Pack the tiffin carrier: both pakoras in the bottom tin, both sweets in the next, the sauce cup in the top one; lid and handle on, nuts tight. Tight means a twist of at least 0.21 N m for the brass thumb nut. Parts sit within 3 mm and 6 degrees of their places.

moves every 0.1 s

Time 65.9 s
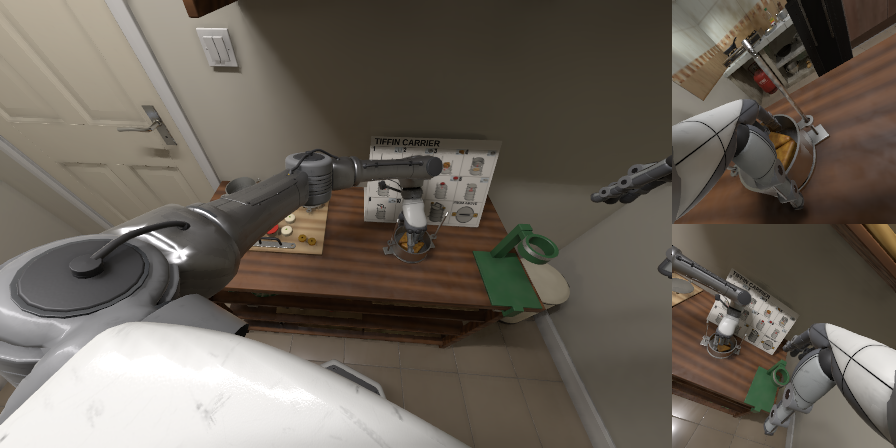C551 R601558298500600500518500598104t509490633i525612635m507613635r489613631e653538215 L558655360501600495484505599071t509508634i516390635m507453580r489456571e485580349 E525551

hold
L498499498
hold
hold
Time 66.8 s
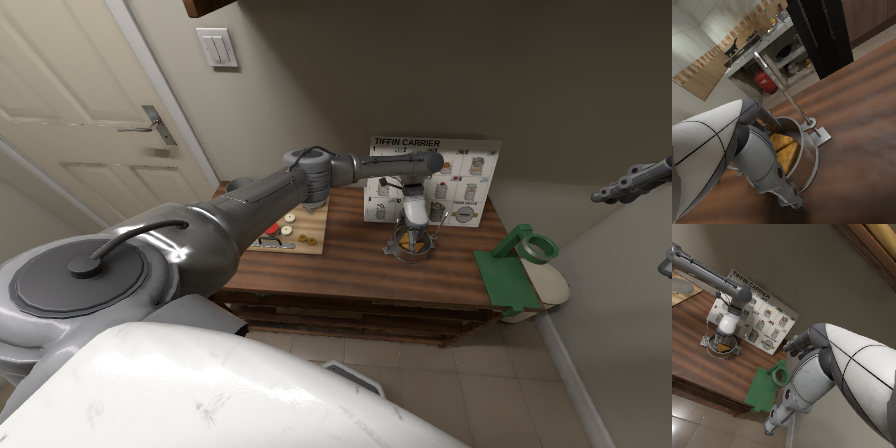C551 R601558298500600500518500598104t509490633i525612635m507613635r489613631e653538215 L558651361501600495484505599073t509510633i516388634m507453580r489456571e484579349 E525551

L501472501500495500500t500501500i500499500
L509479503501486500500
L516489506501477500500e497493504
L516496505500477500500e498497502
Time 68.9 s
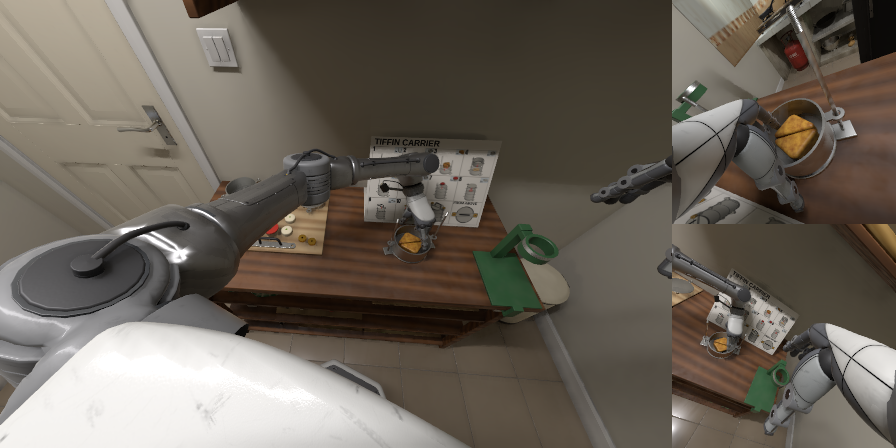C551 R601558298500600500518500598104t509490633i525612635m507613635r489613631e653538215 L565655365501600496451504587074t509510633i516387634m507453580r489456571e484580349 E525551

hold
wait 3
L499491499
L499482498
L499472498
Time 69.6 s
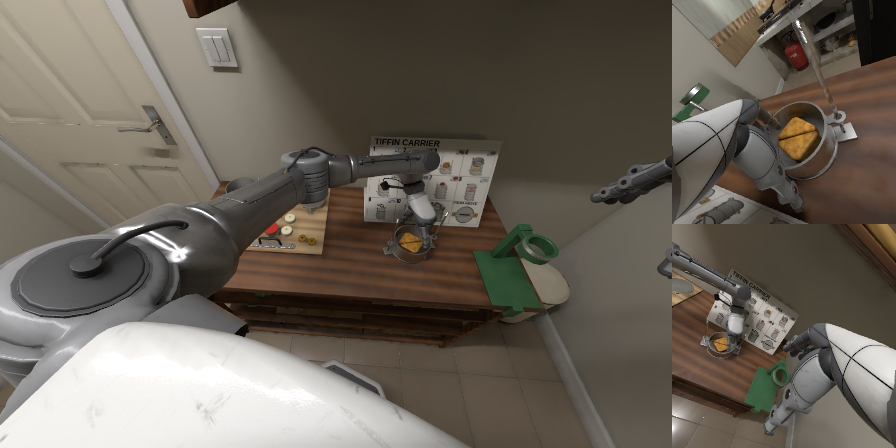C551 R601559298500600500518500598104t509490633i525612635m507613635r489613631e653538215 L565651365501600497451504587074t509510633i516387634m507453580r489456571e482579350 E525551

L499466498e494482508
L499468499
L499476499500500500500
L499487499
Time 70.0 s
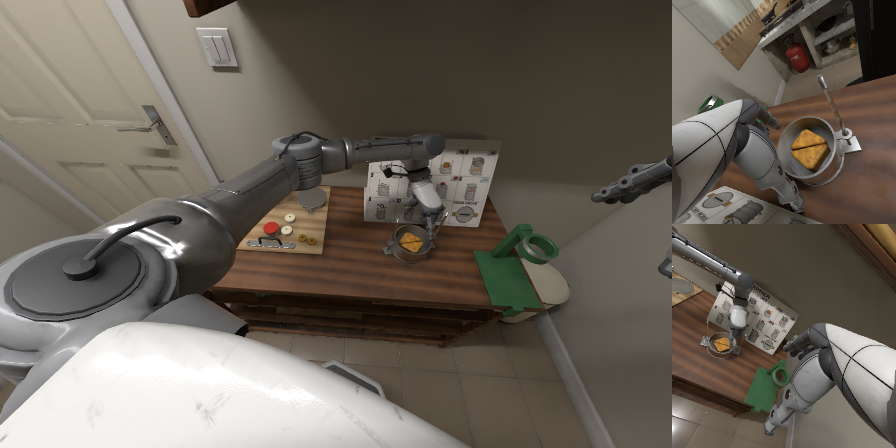C551 R601558298500600500518500598104t509490633i525612635m507613635r489613631e653538215 L565639365501600497451503587074t509510633i516387634m507453580r489456571e479572354 E525551

L498495499
hold
hold
hold
L490497503t501497501i500508502
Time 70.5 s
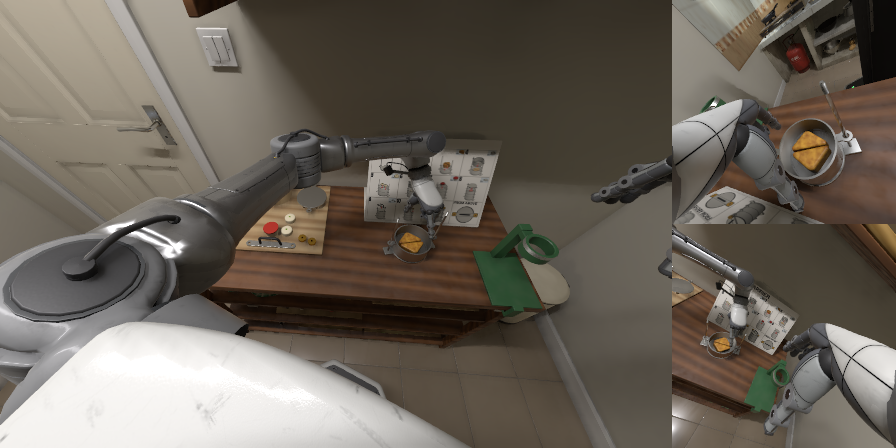C551 R601558298500600500518500598104t509490633i525612635m507613635r489613631e653538215 L565638365501600497451503587074t509510633i516387634m507453580r489456571e478572354 E525551

L480495507501499500500t501493501i500512502
L466492512502498501500t502490501i500514501
L454489516503497501500t502489500i500511500e459491511
L446488520503497501500t502491500i500509500e453488510
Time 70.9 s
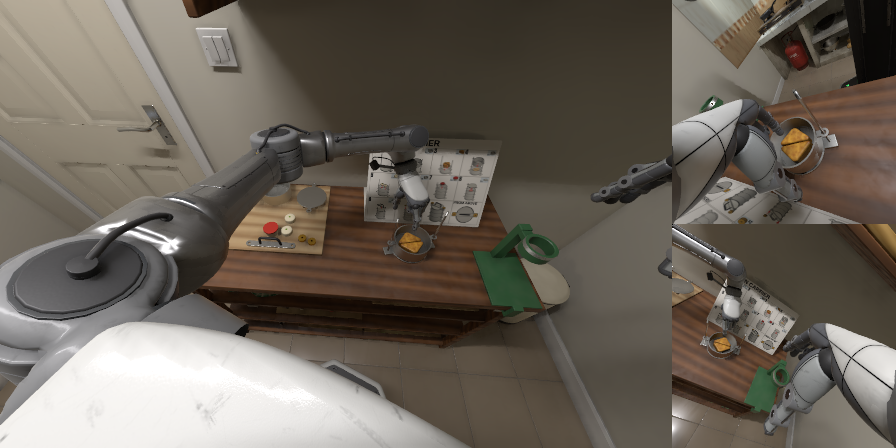C551 R601558298500600500518500598104t509490633i525612635m507613635r489613631e653538215 L553635370501600500449500586056t510500634i516403636m507453580r489456571e465570357 E525551

L441488521503497502500t502491500i500509500e452489507
L439492522503497503500t502491500i500510500e455491504
L439495522503497503500t502490500i500510500e456491501
L439499523502497503500t502490500i500510500e459492498
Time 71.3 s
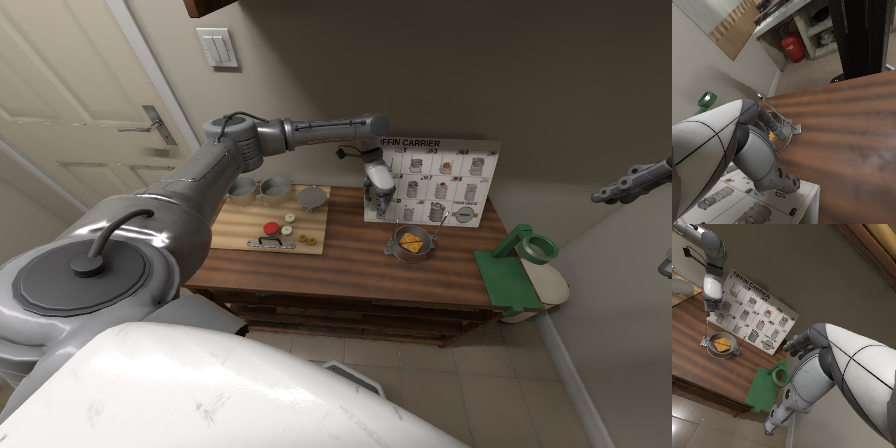C551 R601558298500600500518500598104t509490633i525612635m507613635r489613631e653538215 L528632379498600505445494584039t512488634i516415636m507453580r489456571e443565359 E525551

L439501523502497503500t502490500i500511500e462494496
L439501523503498502500t501492500i500506500e464494495
L439502522503497503500t501492500i500506500e465494493
L440502522503497503500t502492500e468493492
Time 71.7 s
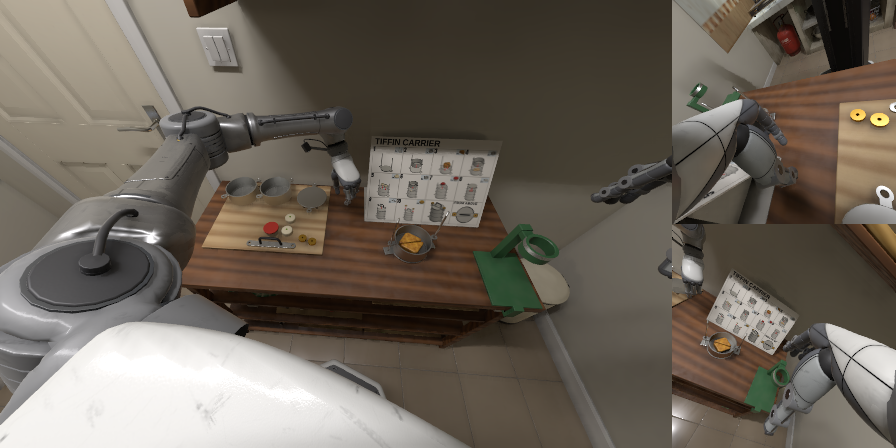C551 R601558298500600500518500598104t509490633i525612635m507613635r489613631e653538215 L505633388495599509443490581024t514479634i516424636m507453580r489456571e426562356 E525551

L440502522503497503500t500499500i500507499e472494492
L440501522503497503500t501489497i502515496m500500497r500500498e473493491
L440501522504497503500t500499500i500501500m499500500r500500501e475493491
L440502522504497503500t500499500i500499500r500500501
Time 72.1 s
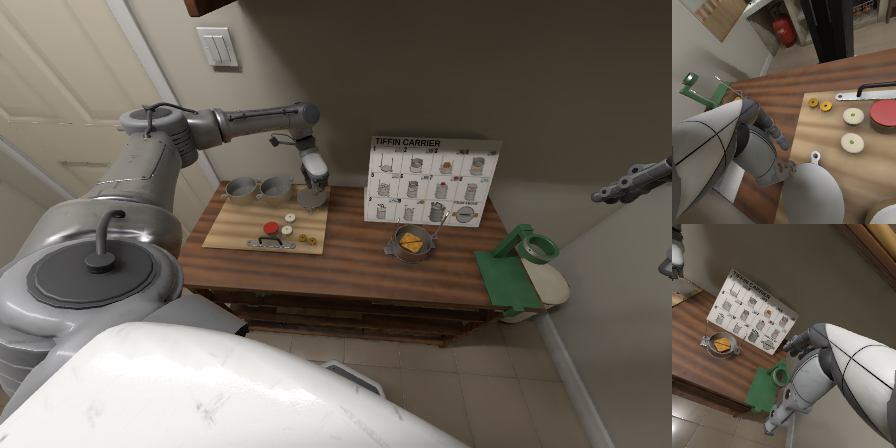C551 R601558298500600500518500598104t509490633i525612635m507613635r489613631e653538215 L477634399490599513439483577009t515469633i518436634m507453579r489456570e413558352 E525551

L441501522503497503500t500494499i500503499m500500499r500500499
L445502520503497503500t500500501i499496501m500500501r500500501
L452501518503498503500i499495501r500500501
L464501513502498502500r500500501
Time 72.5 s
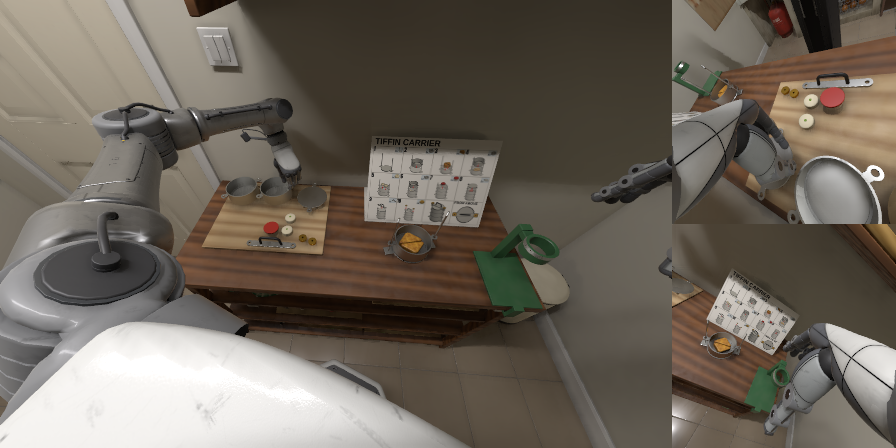C551 R601558298500600500518500598104t509490633i525612635m507613635r489613631e653538215 L453635408486598517437478574012t515470634i517430635m507453580r489457572e405557349 E525551

L477500508t500501500e499497499
L489499503501499502500
L496498501
hold
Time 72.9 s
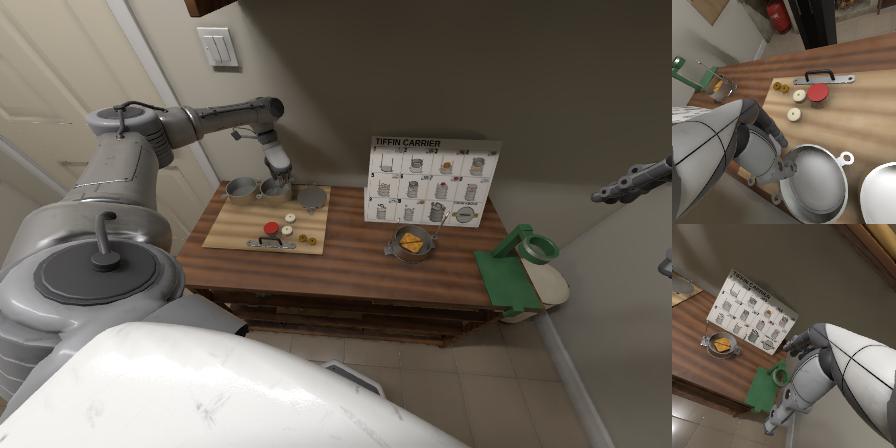C551 R601558298500600500518500598104t509490633i525612635m507613635r489613631e653538215 L447635411484597518436476573014t515471634i517429635m507453581r489456571e404556348 E525551

hold
hold
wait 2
L502499498
hold
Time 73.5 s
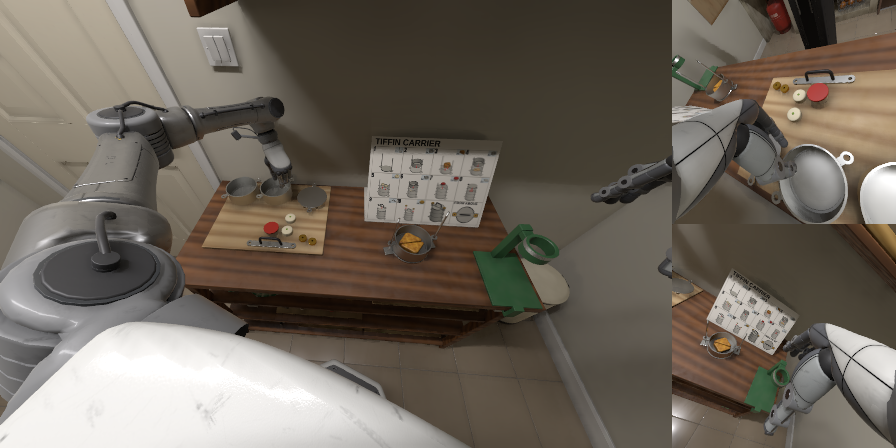C551 R601558298500600500518500598104t509490633i525612635m507613635r489613631e653538215 L447635411484597518436476573014t515471634i517429635m507453581r489456571e404556348 E525551

hold
hold
L503505497
L505513494500501500500
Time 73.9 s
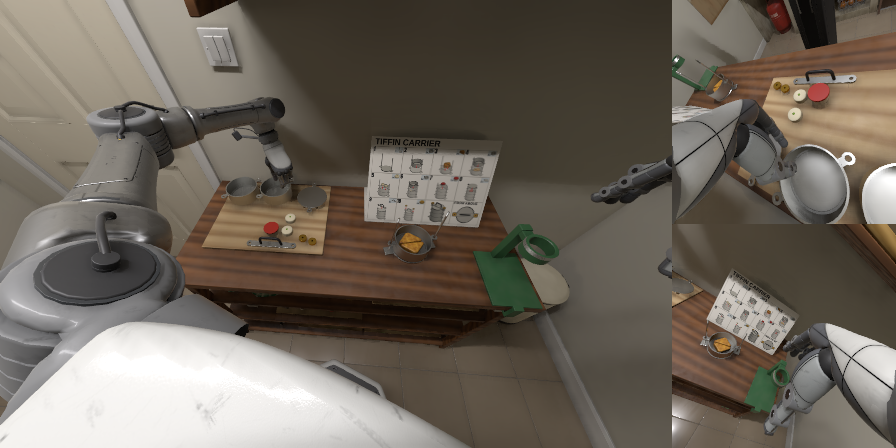C551 R601558298500600500518500598104t509490633i525612635m507613635r489613631e653538215 L448636411484597518436476573014t515471634i517429635m507453581r489456571e405557348 E525551

L506520492
L506524493
L505524495
L502521497
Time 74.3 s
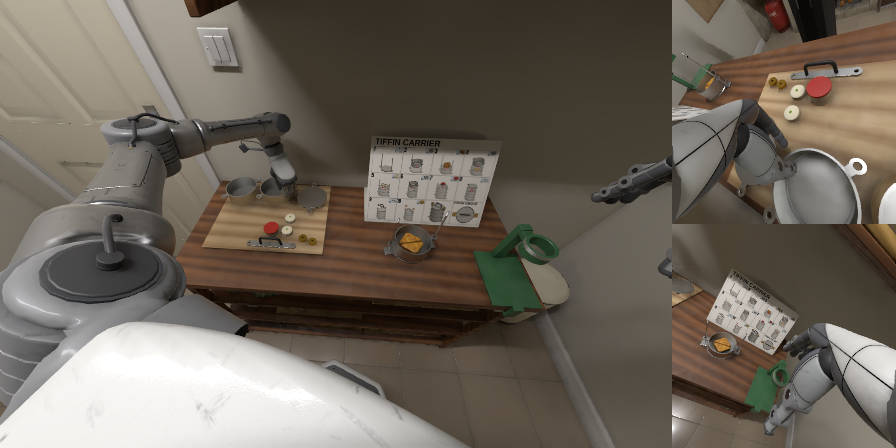C551 R601558298500600500518500598104t509490633i525612635m507613635r489613631e653538215 L450646408484597518437476574014t515471634i517429635m507453581r489456571e406562349 E525551

L501517498
L500514498
L500507499
L500502499
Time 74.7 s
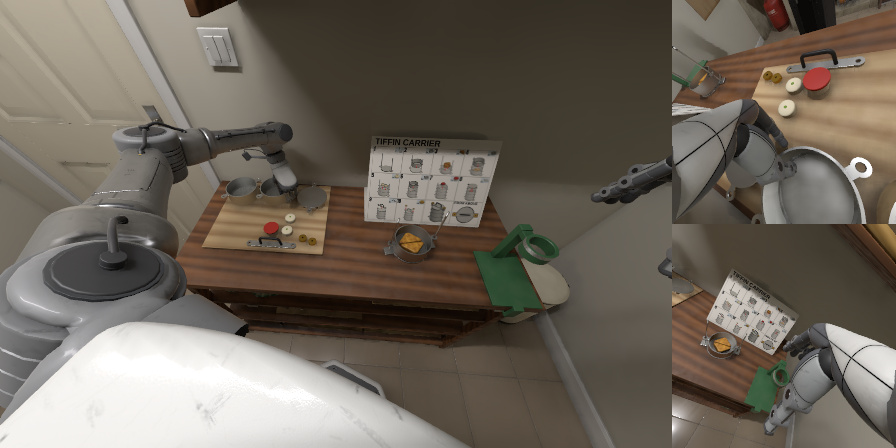C551 R601558298500600500518500598104t509490633i525612635m507613635r489613631e653538215 L450652408484597518437476574014t515471634i517429635m507453581r489456571e408566349 E525551

hold
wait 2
Lt501496500i500503500
Lt501495500i500504500
Li500505500
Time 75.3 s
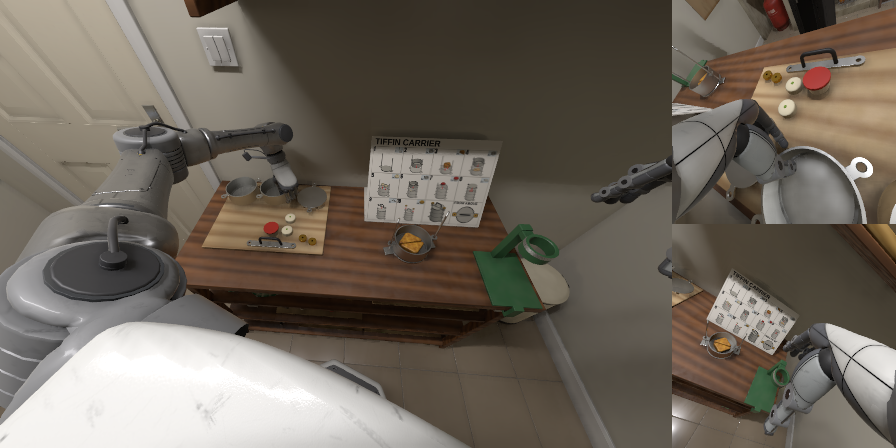C551 R601558298500600500518500598104t509490633i525612635m507613635r489613631e653538215 L450652408484597518437476574012t515469634i517430635m507453581r489456571e408566349 E525551

Lt500496500i500505500
Lt500497500i500505500
Lt501497500i501505500
Lt501496500i501505500
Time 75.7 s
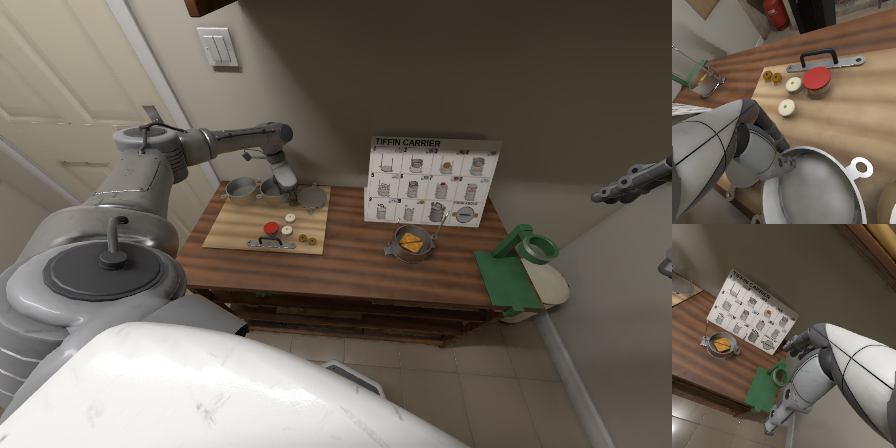C551 R601558298500600500518500598104t509490633i525612635m507613635r489613631e653538215 L450652408484597518437476574004t516464634i517436636m507453581r489456571e408566349 E525551

Li501505500
Lt500496500i500505500
Lt500496500i500505500
hold
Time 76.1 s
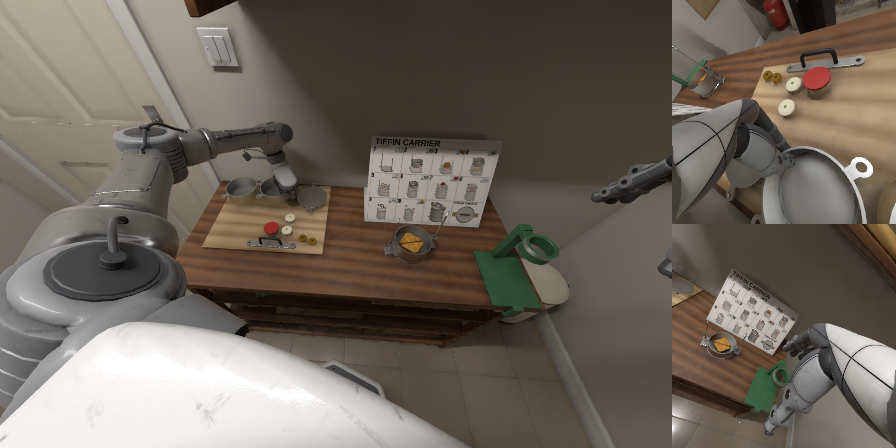C551 R601558298500600500518500598104t509490633i525612635m507613635r489613631e653538215 L450652408484597518437476574000t517460634i518442636m506453581r489456571e408566349 E525551

Lt500496499i501506498m500500499
Lt501485494i503516493m500500497r500500497
Lt503475489i505525487m500500496
Lt503473487i505526486r500500497
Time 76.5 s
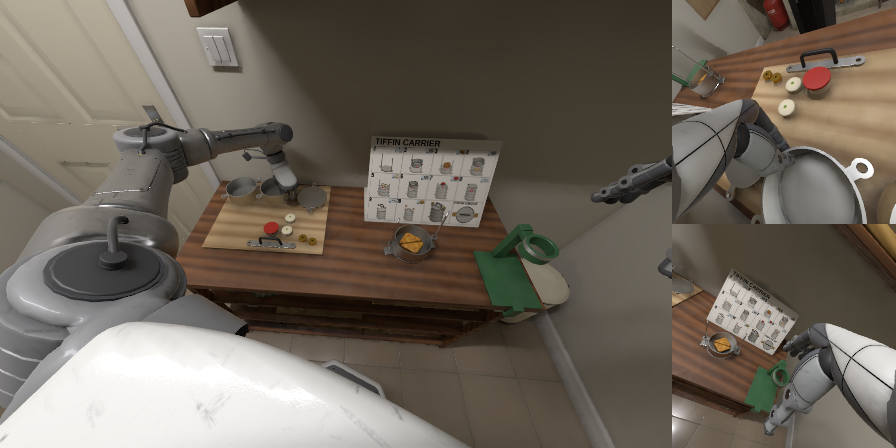C551 R601558298500600500518500598104t509490633i525612635m507613635r489613631e653538215 L450652408484597518437476574000t517458634i518445635m506453578r489456569e408566349 E525551

Lt503473488i505526487m500500497r500500497
L500495498t503474488m500500497r500500497
L500489498t503474488m500500497r500500497
L506483495501501500500t503474488m500500497r500499497
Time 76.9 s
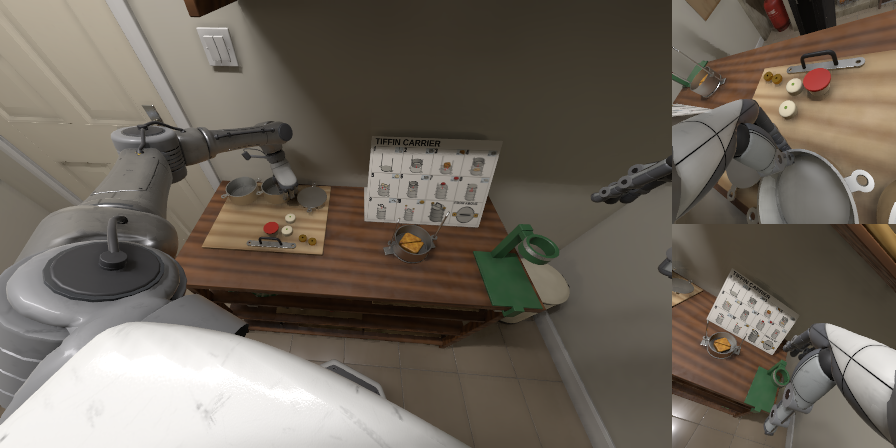C551 R601558298500600500518500598104t509490633i525612635m507613635r489613631e653538215 L450651408484597518437476574000t517458634i518445635m506453575r489456566e407565348 E525551

L516480490501502500500t503474488m500500497r500499497
L528478483500504500500t503474488m500500497r500499497e502488503
L539478476500505500500t503474488m500500497r500499497e505488505
L546478472500506500500t503474488m500500497
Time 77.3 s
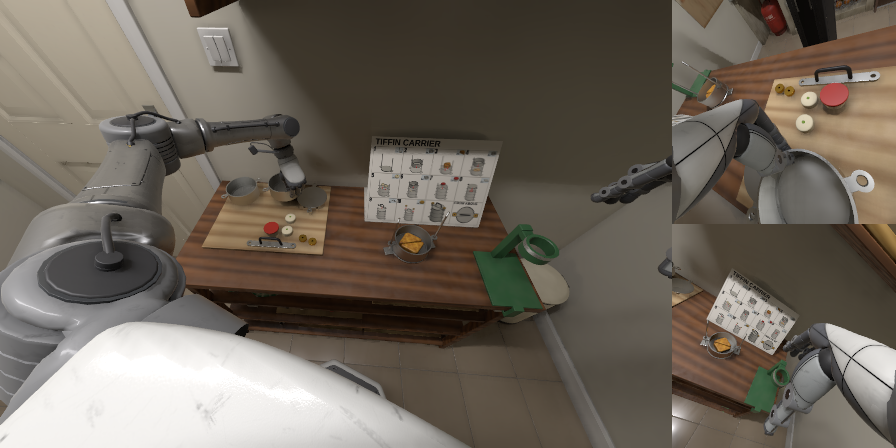C551 R601558298500600500518500598104t509490633i525612635m507613635r489613631e654538215 L462642402485597519441476577000t517458634i518445635m507453571r489455562e406560349 E525551

L548479471500507500500t503474488m500499498r500499499
L550478471500507500500t503474488m500499498r500499499
L549478471500506500500t503474488
L549478471499506499500t503474488e522495510
